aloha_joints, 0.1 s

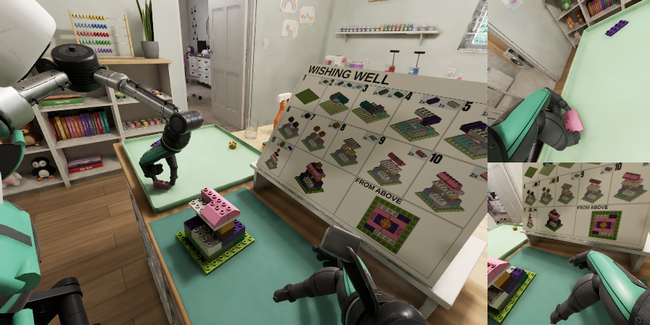R joints 92 108 -84 125 -52 33 -172, 463 -292 63, 0 70 -72, 100 0 0, 96, tips 15 -12 123, 21 106 124, 4 106 125, -13 107 122, -28 104 102. L joints 131 33 -116 109 110 -108 -168, 442 170 27, 0 0 -100, 52 -85 0, 27, tips 15 -17 124, 15 -74 126, 6 -43 67, -10 -40 59, -21 -40 54. Torso joints 102. Camera 222 -382 393, 63 62 -48, 72 -70 4
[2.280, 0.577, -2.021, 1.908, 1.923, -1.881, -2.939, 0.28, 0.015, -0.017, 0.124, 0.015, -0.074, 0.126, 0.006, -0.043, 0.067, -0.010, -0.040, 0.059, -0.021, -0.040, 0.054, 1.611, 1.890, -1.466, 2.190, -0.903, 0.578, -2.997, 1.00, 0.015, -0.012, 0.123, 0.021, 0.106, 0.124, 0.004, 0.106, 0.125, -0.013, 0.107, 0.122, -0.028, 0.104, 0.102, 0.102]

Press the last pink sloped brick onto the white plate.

[2.288, 0.581, -2.013, 1.912, 1.932, -1.891, -2.938, 0.13, 0.016, -0.032, 0.122, 0.017, -0.060, 0.123, 0.006, -0.043, 0.064, -0.010, -0.041, 0.058, -0.021, -0.041, 0.052, 1.611, 1.890, -1.466, 2.190, -0.902, 0.578, -2.997, 1.00, 0.015, -0.012, 0.123, 0.021, 0.106, 0.124, 0.004, 0.106, 0.125, -0.013, 0.107, 0.122, -0.028, 0.104, 0.102, 0.102]
